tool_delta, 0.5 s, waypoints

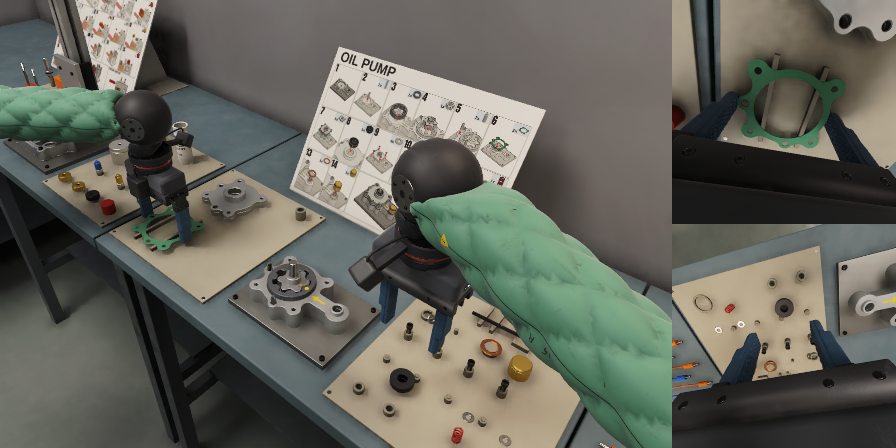R 106 482 425, 0 100 0, -77 0 64, 60. L -297 584 753, 0 100 0, 77 0 -64, 105. Base. Camera 1388, 2 61 79, 100 -3 0

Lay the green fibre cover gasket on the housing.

R501500500500500500500 L500502471500500501497 B499500500
